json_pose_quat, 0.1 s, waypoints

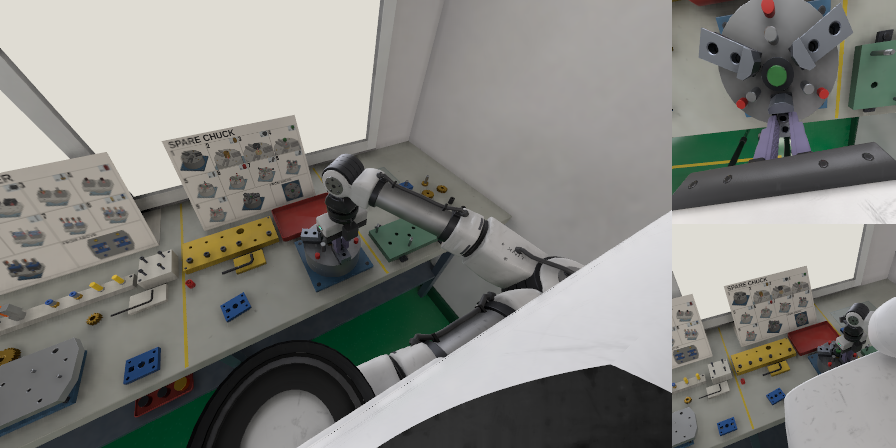R 548 -198 975, 0 0 -100, 10 -100 0, 15. Base. Head -26 49. Camera 240 -34 1456, 60 -29 -75, -44 -90 0
{"arm": {"position": [0.548, -0.198, 0.975], "rotation": [0.000, -0.999, -0.049, -0.001], "gripper": 0.015}, "base": [0.000, 0.000, 0.000], "head": [-0.450, 0.849]}

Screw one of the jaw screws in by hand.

{"arm": {"position": [0.547, -0.197, 0.975], "rotation": [0.000, -0.999, 0.038, -0.001], "gripper": 0.000}, "head": [-0.446, 0.849]}
